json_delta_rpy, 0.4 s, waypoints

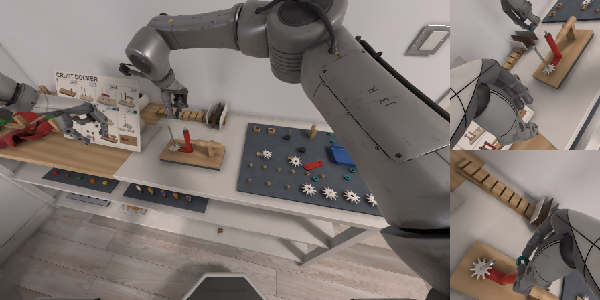R 632 183 193, -19 4 -98, 95 -26 -19, 4, tips 17 37 122, 19 65 123, 7 49 68, -11 46 60. L 511 407 203, 0 0 -100, -78 62 0, 30, tips 15 -28 135, 26 -74 136, 7 -74 135, -11 -44 71. Base. Head 0 46. Camera 136 4 530, 70 0 -72, 0 -100 0

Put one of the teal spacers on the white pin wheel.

{"right": {"position": {"x": -0.9, "y": 35.2, "z": -12.2}, "rotation": {"roll": 0.5, "pitch": 0.7, "yaw": 0.5}, "grip": 0.00, "thumb": {"thumb_x": -1.0, "thumb_y": 6.0, "thumb_z": -2.0}, "index": {"index_x": 0.9, "index_y": -4.5, "index_z": -2.2}, "middle": {"middle_x": 0.0, "middle_y": -0.8, "middle_z": 0.5}, "ring": {"ring_x": 0.0, "ring_y": -0.4, "ring_z": 0.3}}, "left": {"position": {"x": -0.2, "y": -0.3, "z": 0.1}, "thumb": {"thumb_x": 0.2, "thumb_y": 0.0, "thumb_z": 0.0}, "ring": {"ring_x": 0.0, "ring_y": -0.1, "ring_z": 0.0}}, "base": {"forward": 0.1, "left": 0.2, "turn_left": 0.0}, "head": {"pan": 0.1, "tilt": 0.0}}
